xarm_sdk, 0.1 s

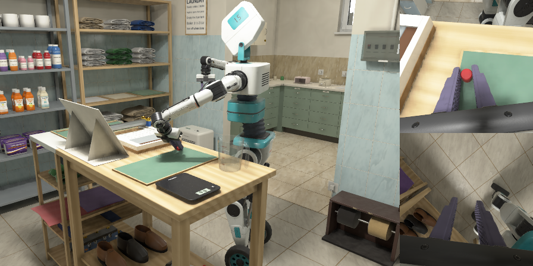R 394 -181 177, -1 0 -100, -92 -39 1, 34. L 255 487 27, -4 -71 -71, -100 5 0, 21. Base. Camera -552 1995 572, 40 -88 -26, -91 -42 1
right.set_servo_cartesian([394.1, -180.6, 177.3, 179.5, 0.0, -67.1])
right.set_gripper_position(226)
left.set_servo_cartesian([255.2, 487.4, 26.6, 179.8, -45.0, -92.7])
left.set_gripper_position(141)
base.move(0.0, 0.0, 0.0)

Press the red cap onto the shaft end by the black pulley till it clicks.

left.set_servo_cartesian([255.2, 487.4, 27.0, 179.8, -45.0, -92.7])
left.set_gripper_position(88)
